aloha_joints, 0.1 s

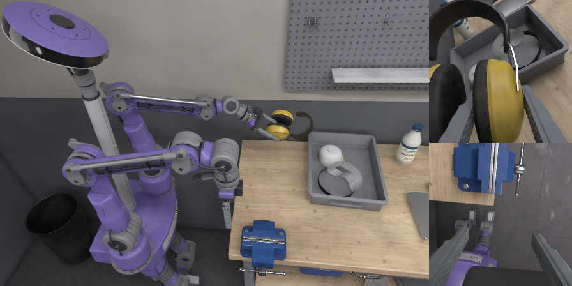R joints 0 -6 73 0 86 0, 380 -177 317, 0 0 -100, 0 -100 0, 80. L joints 17 -10 105 26 36 123, 524 278 243, 81 -1 -58, -26 -90 -35, 51. Torso joints 332. Camera 485 -720 1109, -17 72 -68, 99 15 -9
[0.300, -0.172, 1.833, 0.460, 0.623, 2.146, 0.63, 0.001, -0.100, 1.278, -0.001, 1.500, 0.000, 1.00, 0.332]

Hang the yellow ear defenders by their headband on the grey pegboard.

[0.250, -0.180, 1.849, 0.500, 0.459, 2.098, 0.43, 0.001, -0.100, 1.279, 0.000, 1.500, -0.001, 1.00, 0.332]
